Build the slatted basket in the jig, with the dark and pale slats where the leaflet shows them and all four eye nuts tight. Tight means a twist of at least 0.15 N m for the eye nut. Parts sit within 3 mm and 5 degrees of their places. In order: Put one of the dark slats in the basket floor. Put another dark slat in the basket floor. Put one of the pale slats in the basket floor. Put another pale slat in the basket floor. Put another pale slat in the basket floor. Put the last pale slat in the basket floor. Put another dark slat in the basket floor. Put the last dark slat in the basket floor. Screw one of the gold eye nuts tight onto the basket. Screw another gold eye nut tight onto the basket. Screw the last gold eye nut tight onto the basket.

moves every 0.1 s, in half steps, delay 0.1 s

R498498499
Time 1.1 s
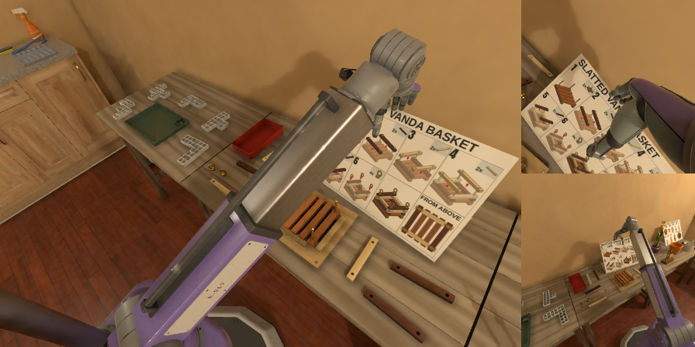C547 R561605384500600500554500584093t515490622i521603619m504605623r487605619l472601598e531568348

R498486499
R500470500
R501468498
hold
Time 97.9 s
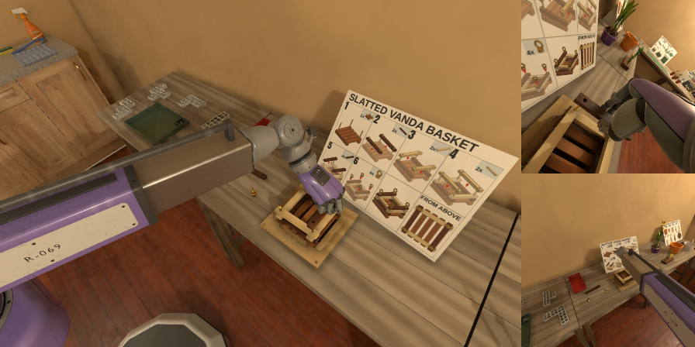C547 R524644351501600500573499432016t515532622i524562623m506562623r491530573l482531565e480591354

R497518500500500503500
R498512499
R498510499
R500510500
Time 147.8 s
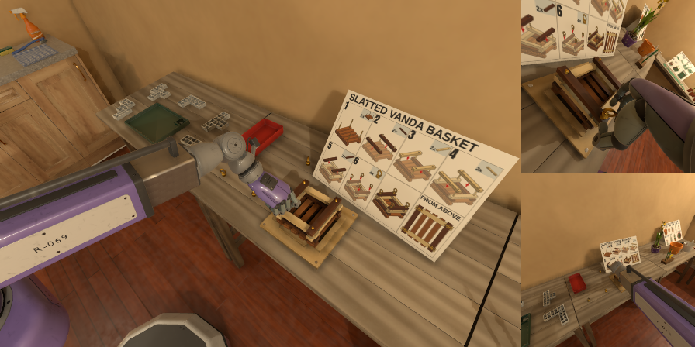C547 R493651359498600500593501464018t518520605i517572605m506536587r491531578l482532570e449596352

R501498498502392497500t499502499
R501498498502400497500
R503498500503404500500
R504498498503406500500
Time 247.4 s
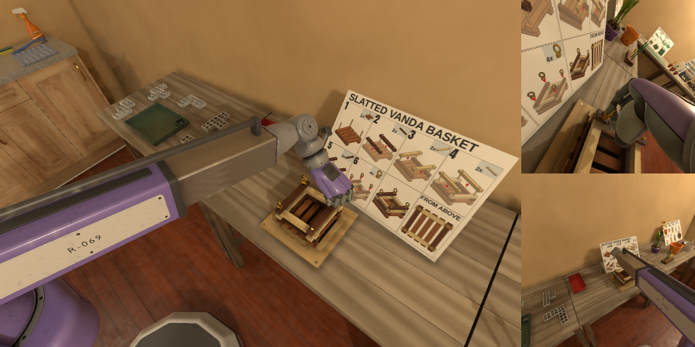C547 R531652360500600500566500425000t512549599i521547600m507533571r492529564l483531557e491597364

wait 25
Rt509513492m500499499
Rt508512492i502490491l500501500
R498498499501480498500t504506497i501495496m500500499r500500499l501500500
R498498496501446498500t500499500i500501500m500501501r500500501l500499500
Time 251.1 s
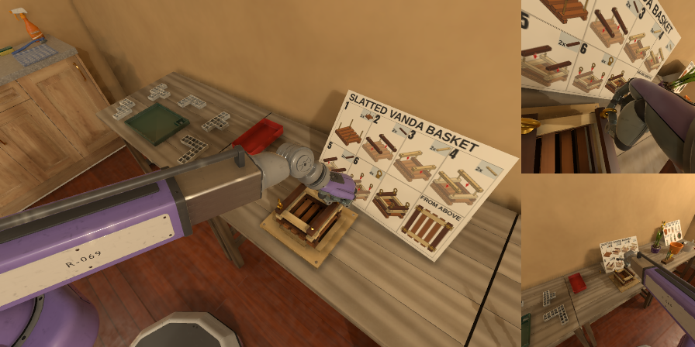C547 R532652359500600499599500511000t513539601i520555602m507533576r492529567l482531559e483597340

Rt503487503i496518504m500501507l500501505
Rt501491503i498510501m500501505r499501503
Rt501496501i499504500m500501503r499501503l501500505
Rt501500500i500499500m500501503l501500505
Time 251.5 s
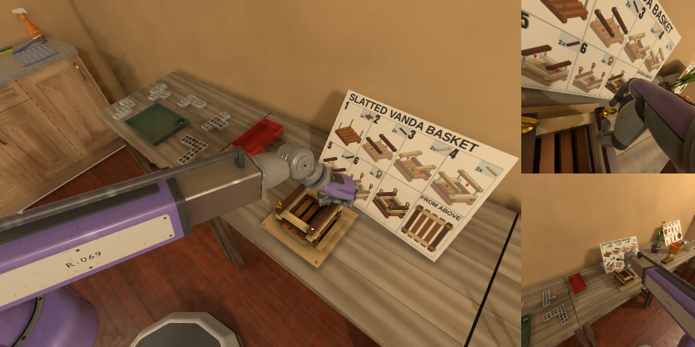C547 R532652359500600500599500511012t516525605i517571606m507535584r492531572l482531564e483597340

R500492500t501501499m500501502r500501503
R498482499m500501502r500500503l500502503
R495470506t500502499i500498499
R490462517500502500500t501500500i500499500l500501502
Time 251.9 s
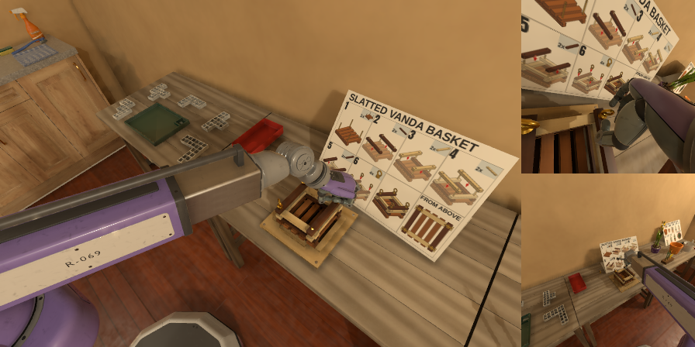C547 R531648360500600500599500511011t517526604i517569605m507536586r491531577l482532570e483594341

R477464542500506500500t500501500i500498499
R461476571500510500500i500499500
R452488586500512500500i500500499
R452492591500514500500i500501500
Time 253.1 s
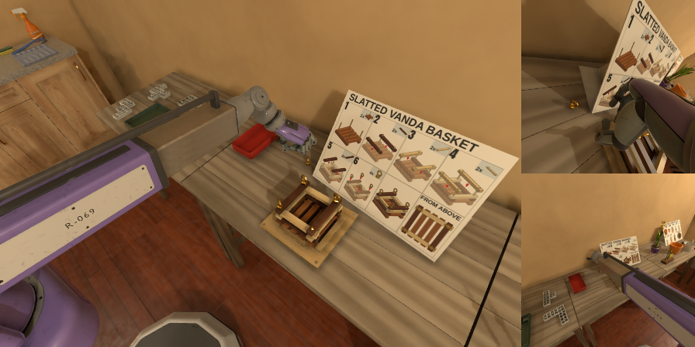C547 R511650411500600499599500487010t517527604i518569605m507536587r491531578l482532570e468595392

R533562543
R526546529
R515526516
R508510506501502498500
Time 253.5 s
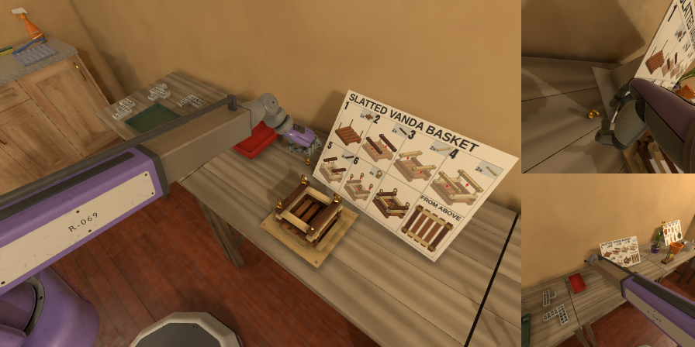C547 R517661419500600499599500487010t517527604i518569605m507536587r491531578l482532570e474605400

R502502501
hold
hold
R500498497
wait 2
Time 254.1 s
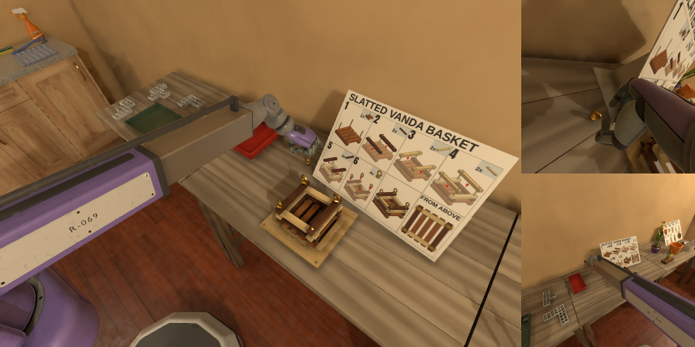C547 R517661419501600499599499486010t517527604i518569605m507536587r491531578l482532570e474606400

R501498496
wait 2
R501500498
R504510501499500492500t500504500i500497500
R509522501499500484500t500502500i500498500
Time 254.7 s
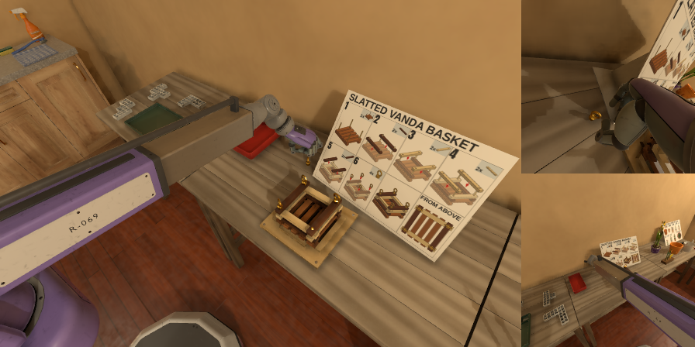C547 R518662419501600499599499486010t517527604i518569605m507536587r491531578l482532570e473607400

R509534501499502484500t501508498i501492497m500499497r500499497l501500498
R507542500499502487500t500501500i500498500m499500500r499500500l501500500
R504544501t500502501i500496500m500500501r500500501
R500536500t500500501i500497500r500500501
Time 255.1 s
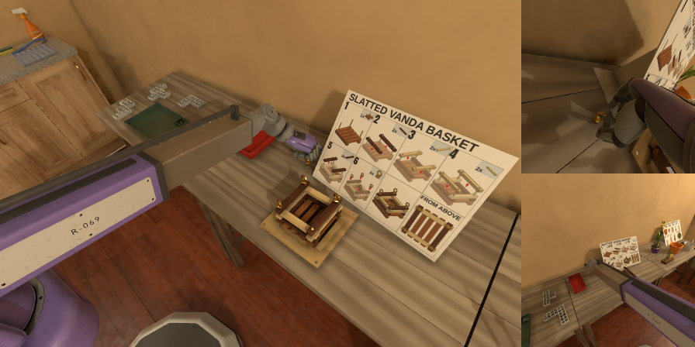C547 R520670420511599498598489485002t517532603i518564604m506536586r491531577l482532569e472617402

R498522499t500502501
Rt500503500i500498500
Rt501503498i501496498m500500499r500500498
Rt501508495i502492495m500498496r500499496l501500497
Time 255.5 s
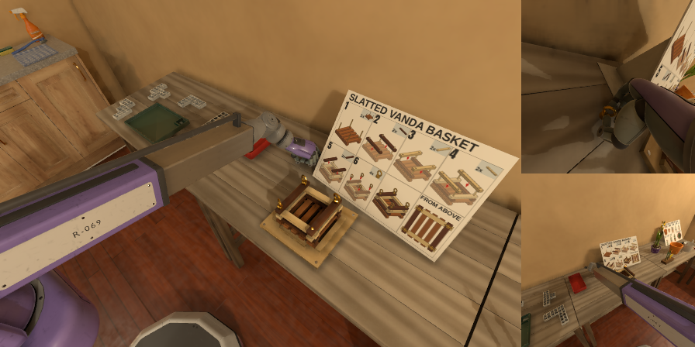C547 R520674420512599498598488485000t517534604i519561604m507536587r491531578l482532570e471620402

Rt501510494i502490494r500499496l502499496
Rt499499502i499503502m500501501r500500501l500501502
Rt499497504i499502503
Rt500499503i500499502
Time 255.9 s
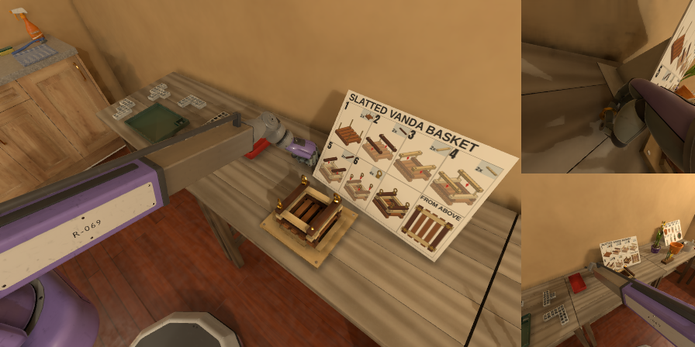C547 R520674420512599498598488485000t518541600i520553600m507534584r491530576l483531567e471620402

Rt500501502
Rt500502502
Rt500503502
hold
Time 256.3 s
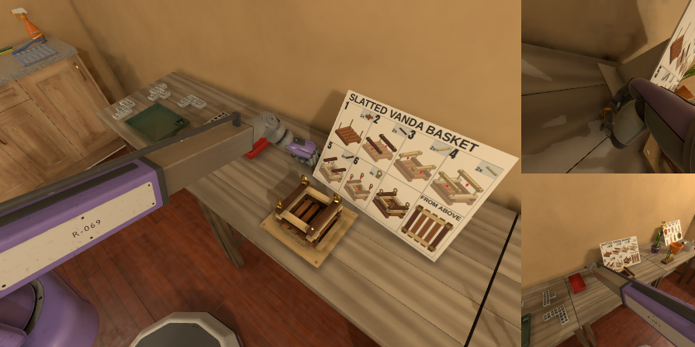C547 R520674420512599498598488485000t518541603i520554603m507536586r491531579l482532571e471620402

hold
hold
R501498498t500497500r500500499
R500490497t500500499i500496497m500499498r500499497l501499498
R500476497i501495497m500498496r500499496l502499496
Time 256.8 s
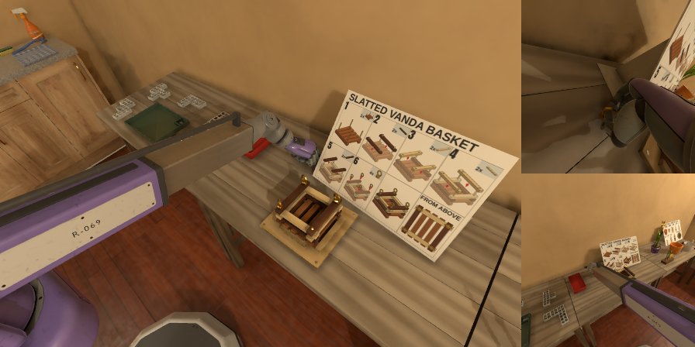C547 R520673420512599498598488485000t518542603i520554603m507536586r491531578l482532571e471619402

R498462499m500498496r500499496
R498456499i500499499m500498496r500499496l502499496
R499458502m500498496r500499496l501499497
R500468503m500499496r500499496
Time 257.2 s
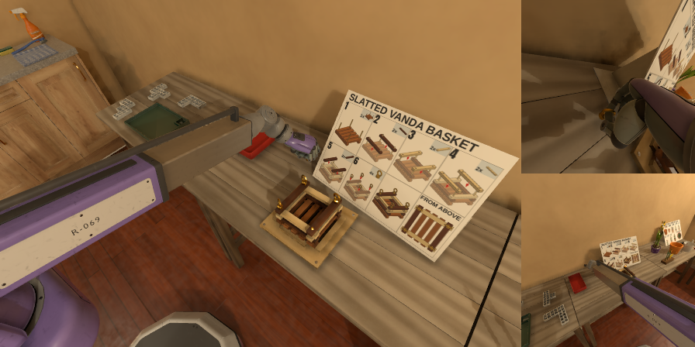C547 R520666420512599498598488485000t518542603i520552602m507534581r492530574l483531565e471612402

R500486500t500501500l500500499
Rr500500497
Rl500501500
hold
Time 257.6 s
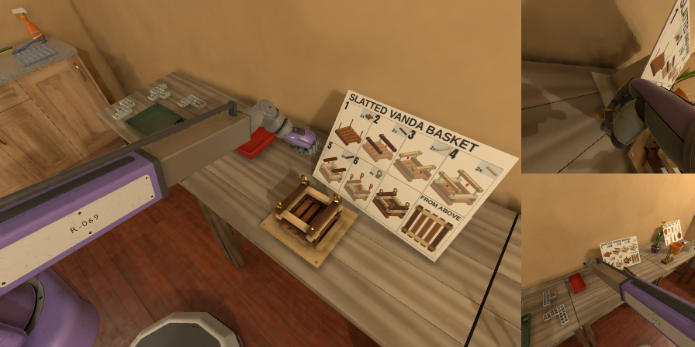C547 R520663420511599498598488485000t518542603i520552602m507533578r492529572l483530563e471610402

R498490489500494500500
R494480474500486500500
R490468456502472501500
R484456439500460503500
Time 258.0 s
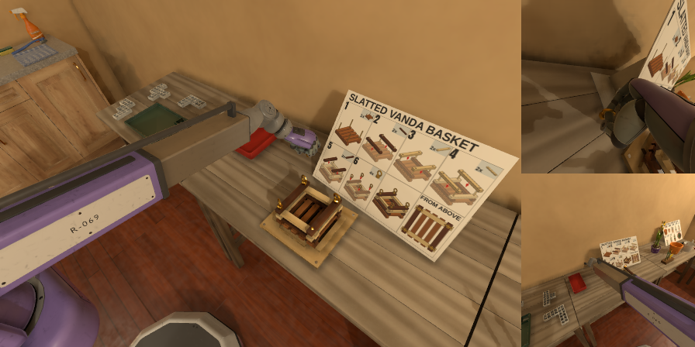C547 R519661417511599499599488492000t518542603i520552602m507533578r492529571l483531563e470607394

R481446424500450503500
R476440416500442503500i500498499
R477438409499438504500r500500498
R477436405499436504500t500502499m500500498r500500497l501500500
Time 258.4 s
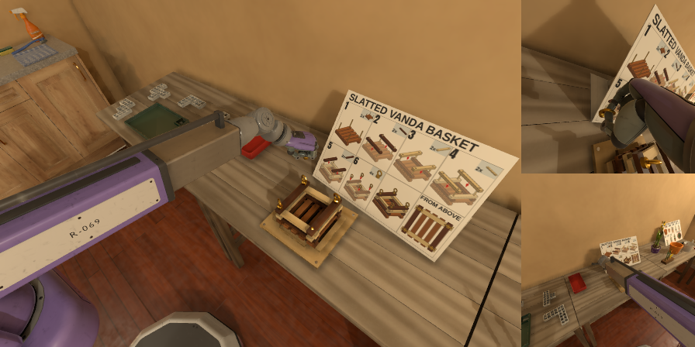C547 R515651404509600502596490525000t517542603i520552601m507533578r492529571l483531563e468599374

R481438403499434504500t501503498i501498499m500500497l501500499
R487442405499434504500i501497499m500500497r500500496l501500498
R491456407499432504500m500500497l501500498
R494472412498430503500r500500496
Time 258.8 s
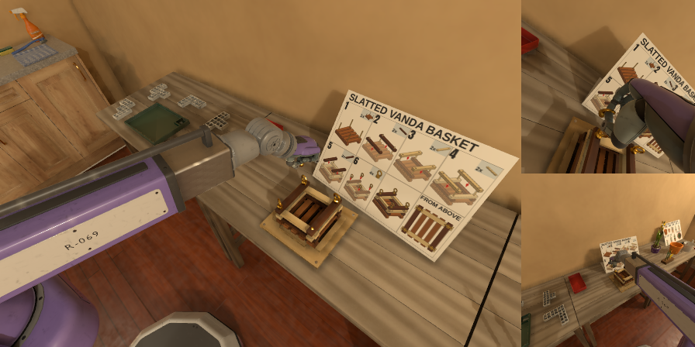C547 R511637381505600504570493571000t518542603i521551602m507533575r492529569l483531561e472585340

R497488419498428503500
R501500424498428503500m500499499r500500497
R503510428498428503500t501504498
R505518427496428505500l501500500
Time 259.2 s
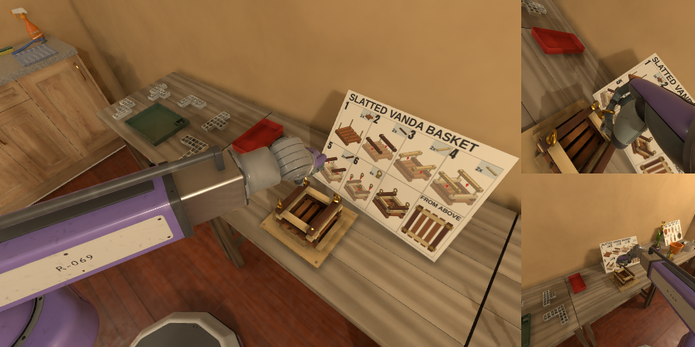C547 R511636364503600504526495597000t517541604i521551602m507533573r492529567l483531559e485584323

R509522430495430504500
R509524433496430502500
R509526440496434502500
R507524449496444502500
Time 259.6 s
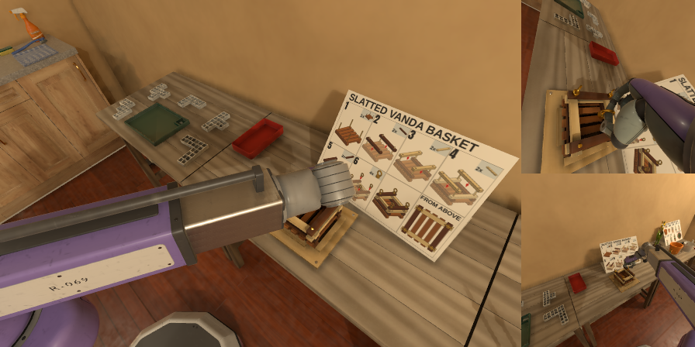C547 R512640350501600503475497597000t517541604i521551602m507532573r492529566l483531559e500588315

R505518459496456502500
R503512472496470502500
R502508484496482502500
R500504493l500500501
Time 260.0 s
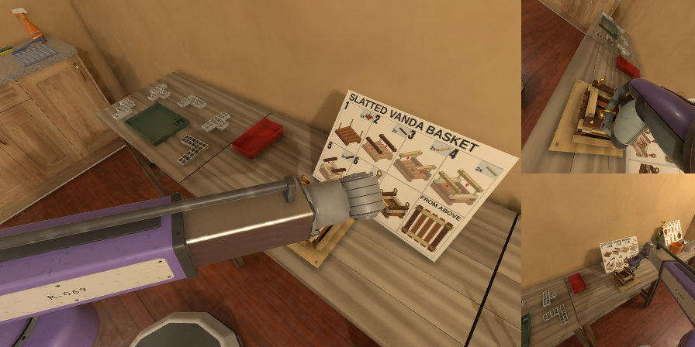C547 R513644342500600501449499586000t517541604i521551602m507532573r492529566l483531559e507591313

Rt500502499i499499499m500501502r499500500l500500502
Rm500501503r499500501l500500503
Rm500501504r499500502l501500504
R498498499500498500500r500500502
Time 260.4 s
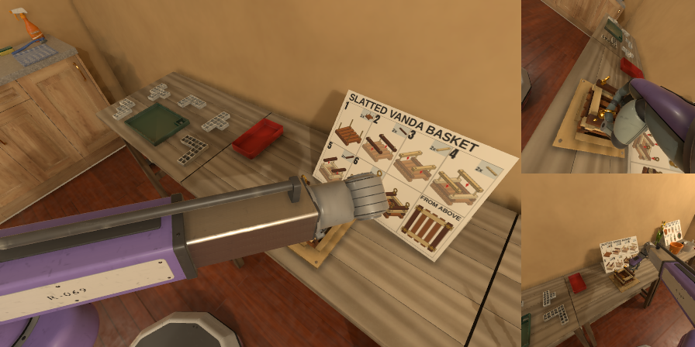C547 R513644342500600501447499585000t517541603i520551602m507533575r492529568l483531560e507591313

hold
Rt501502499m500500501
R501506498l500501502
R502520497498500499500m500500501
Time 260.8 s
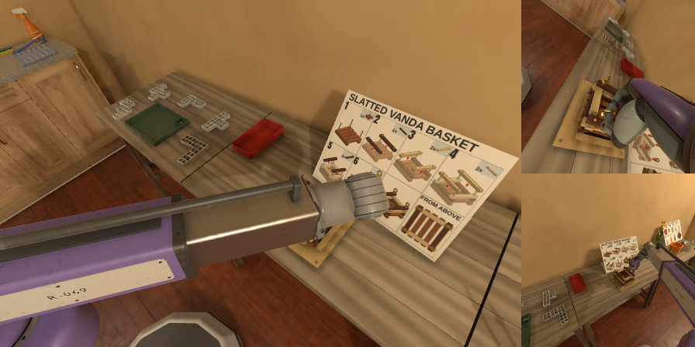C547 R513644341500600501446499584000t517542603i520551602m507533577r492529570l483531562e508591313

R504526495
R502522497
R500516497
R497512498
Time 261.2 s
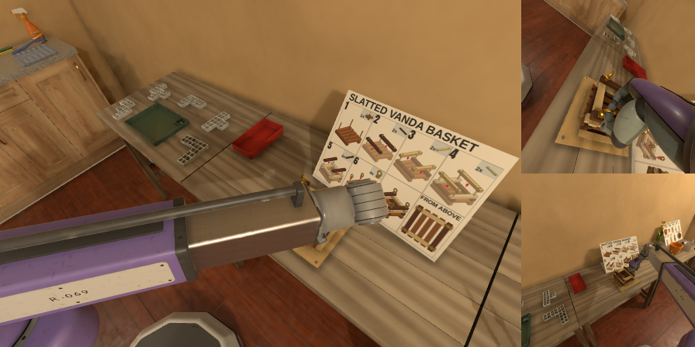C547 R514649341500600500446500584000t517542604i520551602m507533578r492529570l482531563e508595313

R496506499
hold
hold
hold
R498502499500534500500t501506498i501495497
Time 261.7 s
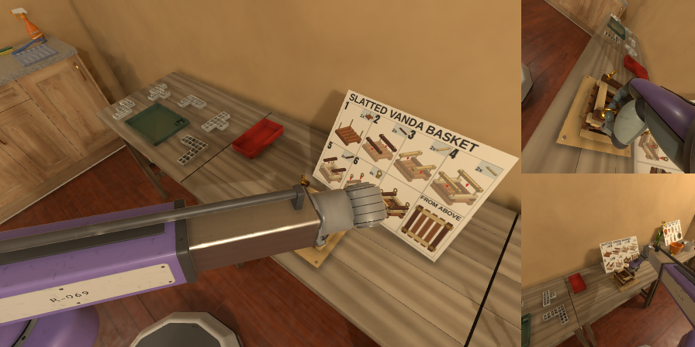C547 R514650341500600500446500584000t517541603i520552602m507533578r492529570l482531563e508596313

R500502497500570500500t502511494i502490493m500500499r500500498l501500499
R499500494500592500500t503517489i503486489m500500497r500500497l501500498
R498500496501600498500t504517489m500499496r500500496l501500496
R498500496501606498500m500499496r500499496
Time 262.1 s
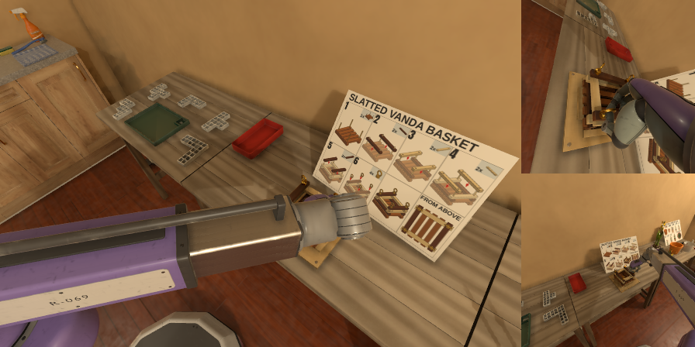C547 R514651340499600499494501600000t516543602i520551602m507533576r492529568l483531562e493596307

R498500496501608498500i503486488m500499496r500500496l501500497
R498500496500608497500m500500496
R496500495500608497500r499500497
R496500495500602497500l501500499
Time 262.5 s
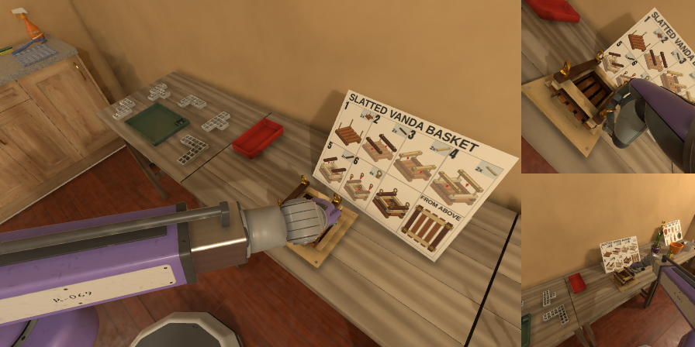C547 R514651339499600499559501581000t515543602i520551602m507532572r493529565l483531558e477595308

R497500498501594498500
R497500500500594497500
R497500500498596499500
R497500500498600499500
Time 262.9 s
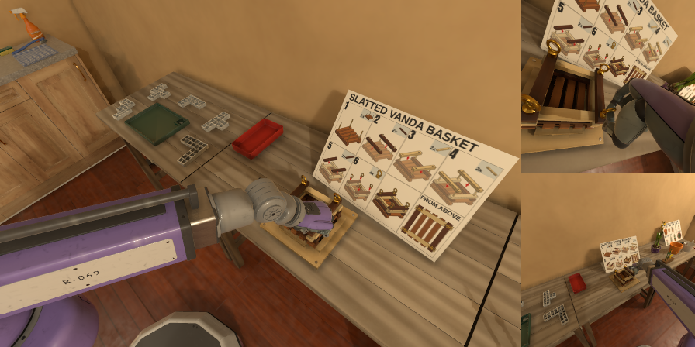C547 R513651339499600500597501522000t515543602i520551602m507533570r492529563l483531557e465595319

R497500500498604499500
R499500502498606499500
R497500500498608499500
R496500502497600500500t505514490i503487489
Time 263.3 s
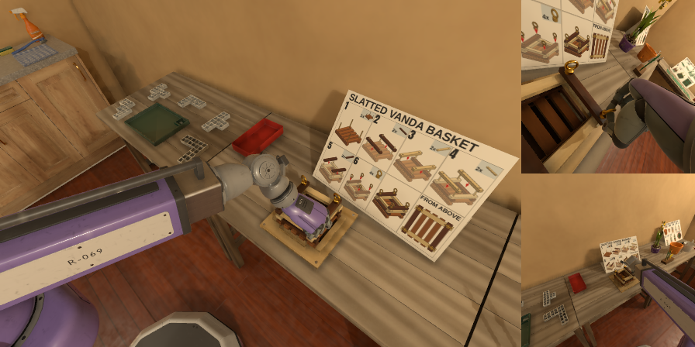C547 R512651339499600501586501450000t515543602i520551602m507533570r492529563l483531557e466595336

R498500503497592500500t504512492i502489491l501500501
R499500502499548502500t504510494i502491493m500500502r500501501l500500502
R500500500499476502500t503500500i500502499m500501507r500501506l500501504
R500500497499422502500t502486502i498516503m499503510r500500508l500500507
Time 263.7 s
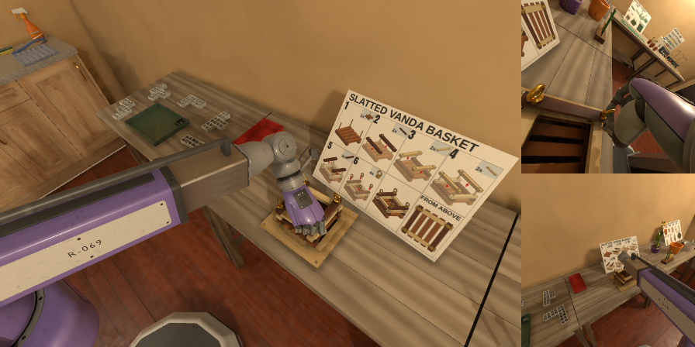C547 R512651340500600500544500410000t515543602i520551602m507533571r492529564l482531557e476596349

R501500496500392500500t501481503i497520504m499503512r499502510l500500507
R502500497502384501500t500482503i497519504m499503510l500500505
R501496498503384500500t499490502i498508501m500501506r499502506
R503496500501388498500t500496499l500501506
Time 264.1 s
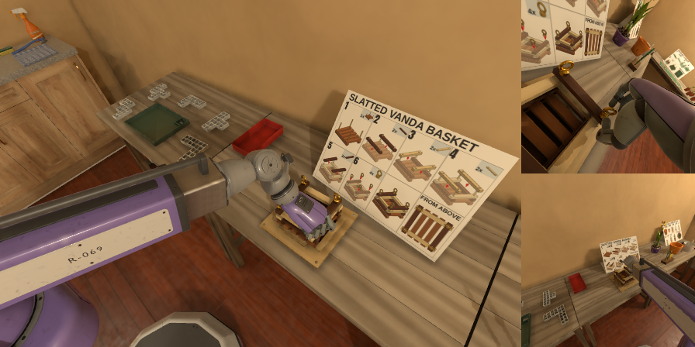C547 R512651339498600499591501459011t517527605i518570605m506536584r491530574l482531565e466595335

R504496498502398497500t500499499
R504498498504406498500t501500499l500501504
R503498500503406500500
R504498501503404500500
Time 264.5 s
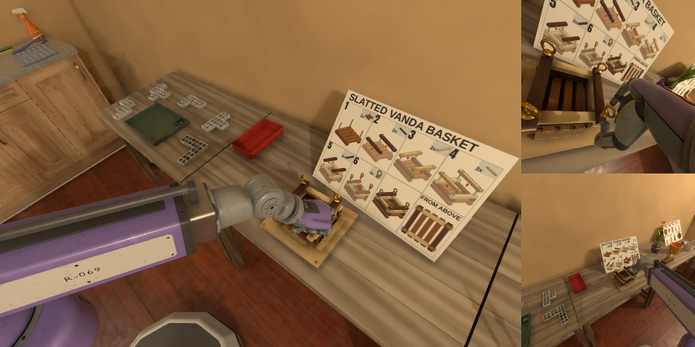C547 R513651339499600499591501541016t517523604i517572605m506536586r491531578l482532570e468595314

R504498501503400500500t500503500i500497500
R503500502503390500500t500505500i500495500
R500498503504384501500
R502496504503380502500i501495500
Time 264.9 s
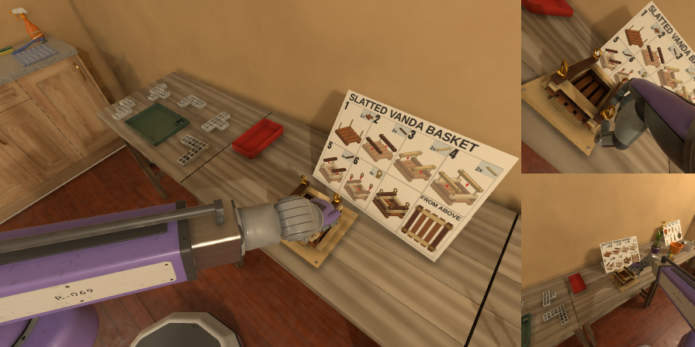C547 R514651340500600498538501592011t517526604i517569605m506536586r491532579l482532570e485595307

R502496504503378502500t501502500i501495500
R502498504502380501500i501495499
R500500503500384503500t500502500i500495499
R498498503500394503500t500503500i501495499
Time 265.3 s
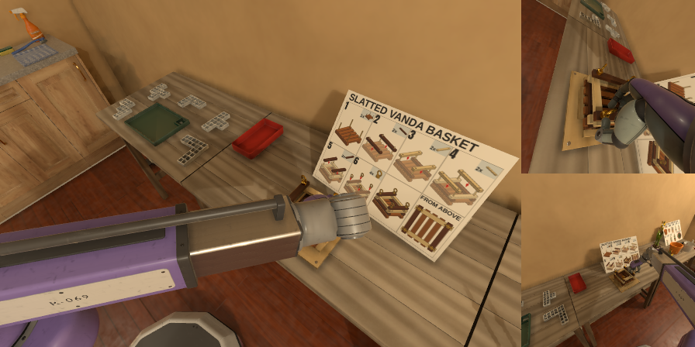C547 R514651340501600500463501593006t518529604i518564605m506536586r491532579l482532570e503596310

R499498502500418503500t500504500i501495499
R499498502500456503500t500504500
Rt500504500
Rt500503500
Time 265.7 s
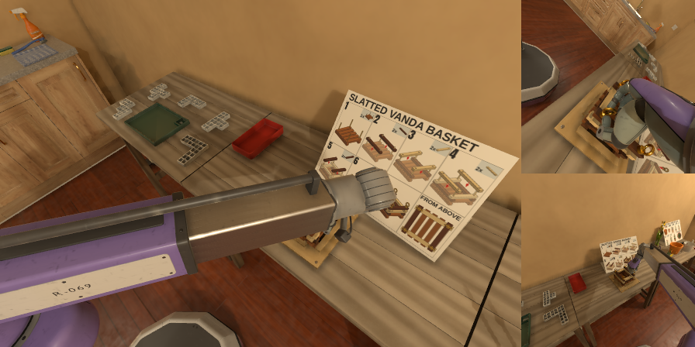C547 R514651341500600500417500556000t518534604i519558604m506536586r491532579l482532570e515596321

Rt500504500
Rt500500499i500498499
Rt500503497i500495497m500500498r500499497l501500499
R497500500t501506496i501493496m500498496r500499496l501499496
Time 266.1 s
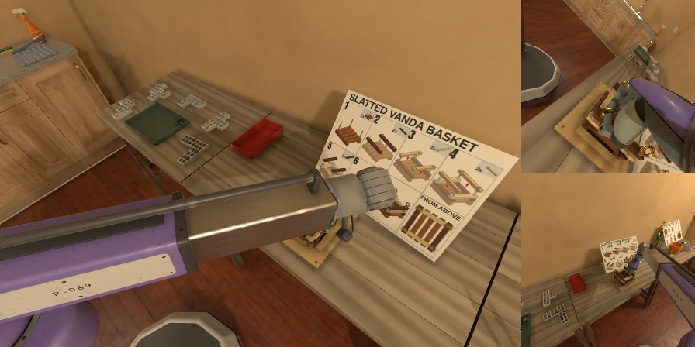C547 R514651341500600500417500556000t518537604i519557603m506536586r491532579l482532570e515597321

Rt500500501i500502501m500501501r500500499l500501501
R499500502t500500501i499504502r500500501
Ri499506503m500501503l500501502
Rt500500501i500502501m500500501l500500502
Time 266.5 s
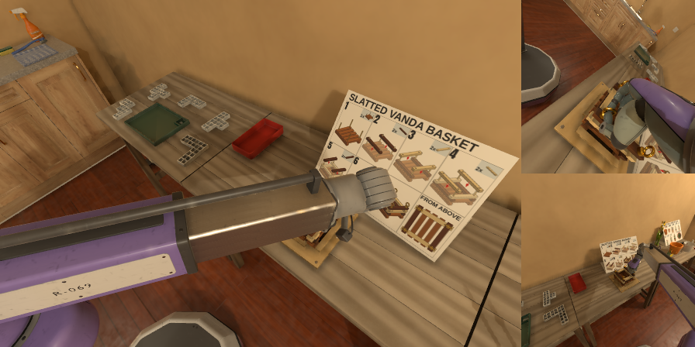C547 R514651341500600500417500556000t518538603i519557603m506536586r491531578l482532570e515597321

R498498499500502500500m500500501
R500498497500530500500
R500498497500566500500
R501498496500594500500
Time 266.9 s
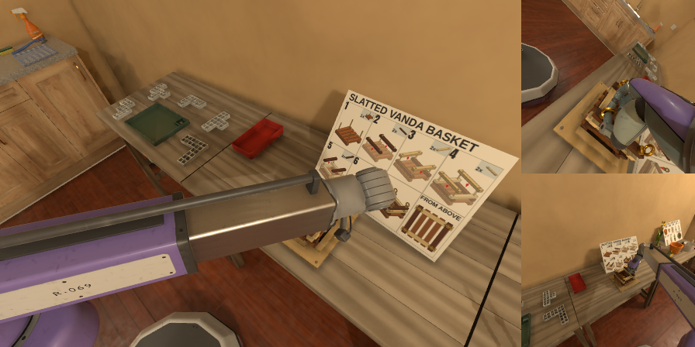C547 R514651341500600500422500563000t518539604i519558604m507536587r491531579l481532571e514597320

R499498494501610498500
R498500496500620497500
R496500495500620500500
R496500495501622498500i499499500
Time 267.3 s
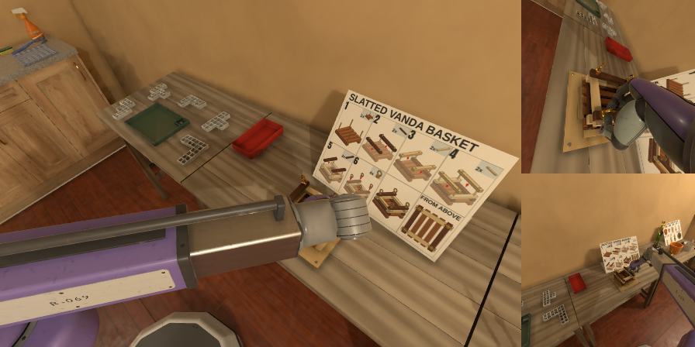C547 R514651340500600499487501599000t517537604i519558604m507536587r491531579l481532571e497596308

R495500496500620497500t502502499
R497500498500612497500
R498498499500604497500i500498499
R497498500500598497500
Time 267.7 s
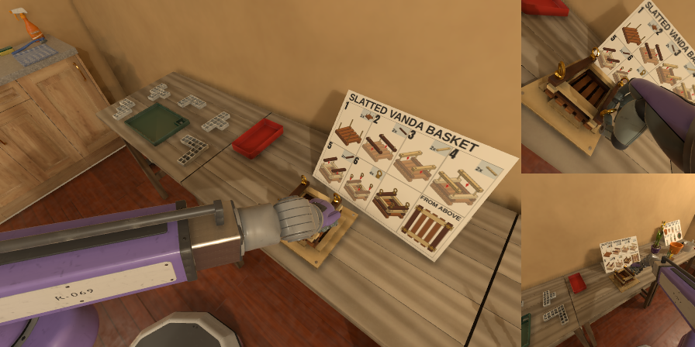C547 R513651339498600500574501568000t517537604i519558604m507536587r491531579l481532571e472595312

R496498499500594497500t501503499
R494498501498592496500
R496500502497598498500m499500500
R499498502498608499500
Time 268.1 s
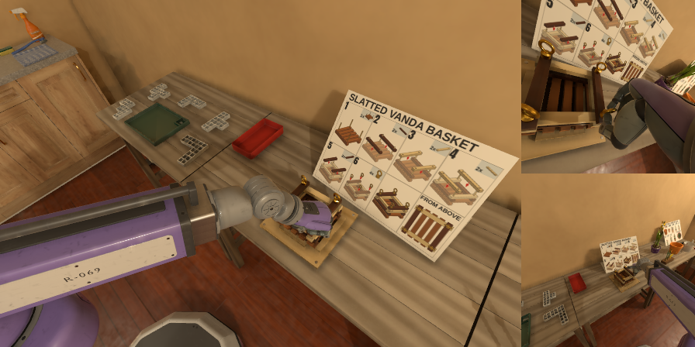C547 R512651339499600500600501505000t518538604i519558604m507536587r491531579l481532571e464595325

R499498502498616499500
R499498502497618498500t501502498
R499498502496612499500
R499498502497602500500t501502498
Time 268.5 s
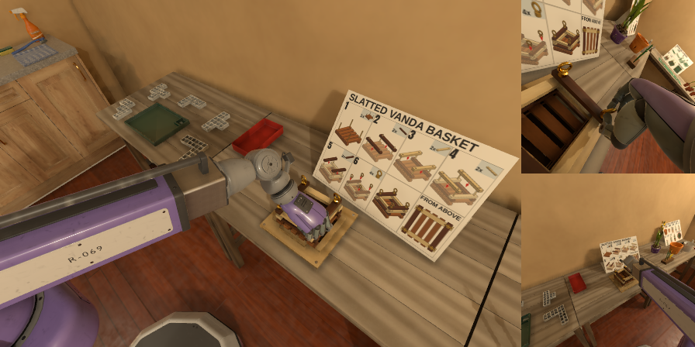C547 R512651340500600501571501429000t518538604i519558604m506536587r491531579l481532571e471596344

R500498500497548500500t501498500i499503500m501500500
R501498498497472500500t500494499i498508501
R501498496499418502500t499489500i497512501
R501498496500392500500t499488501i498512501
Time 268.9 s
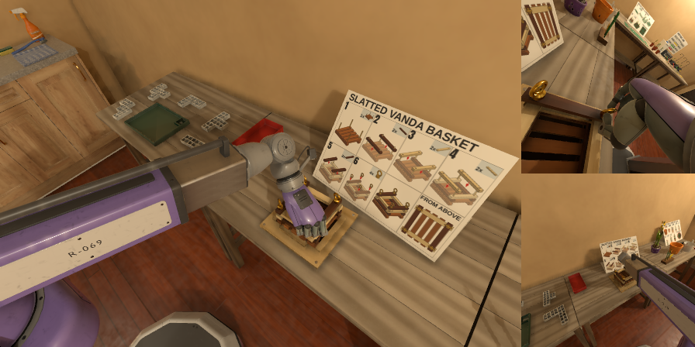C547 R512651340500600500554500416000t518536604i519561604m507536586r491531579l481532571e474596347

R502498497501384498500t499491502m500501501
R503498500503382500500t500495500
R503498500503390500500m499501502
R503498500501400498500m499500501
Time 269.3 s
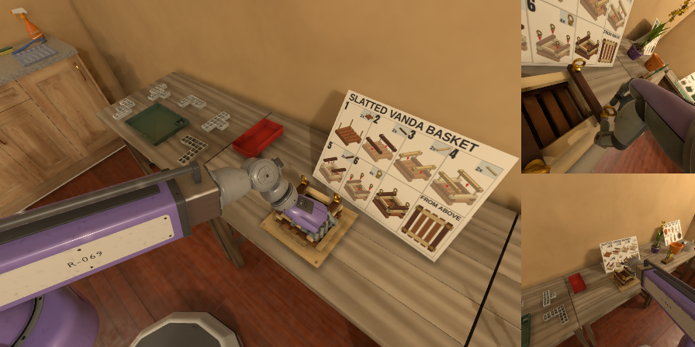C547 R512651340499600499598501481016t517524605i517572605m507536586r491531579l481532571e464595329

R504498498502404497500
R506500499503406500500
R504498501503404500500
R503498502503400500500t500503500i501497500
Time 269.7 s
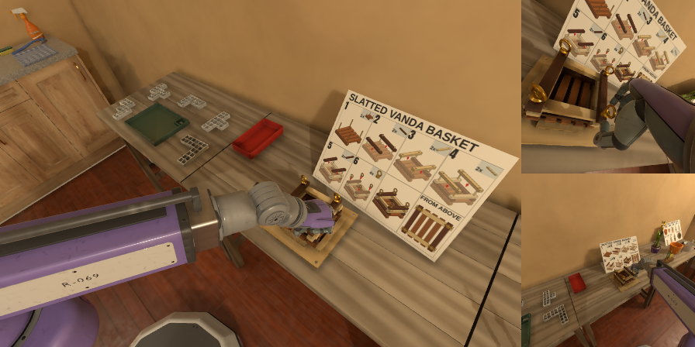C547 R513651340499600499586501551017t518523604i517573605m506536587r491531579l481532571e469595314

R502498501503392500500t500505500i501495500
R503500502503382502500
R502498504503378502500t500503500i500495500
R500498503503380502500t500502500i500495500
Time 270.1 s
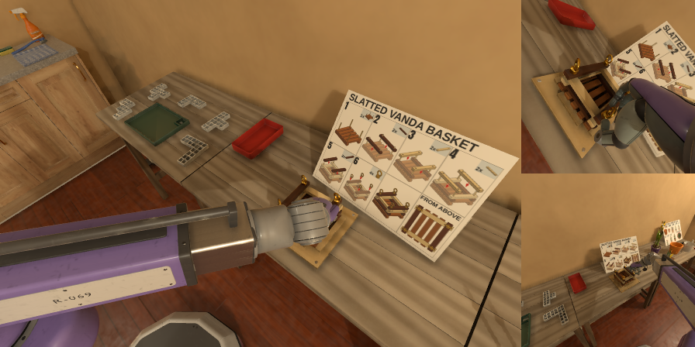C547 R513651340501600499525501597011t518527604i518569605m506536587r491531579l481532571e486596307

R499498502500378503500t500502500i500495500
R499498502500386503500t500502500i501495499
R499498504500396503500t500503500i501495499
R499498502500422503500t500503500i501495499
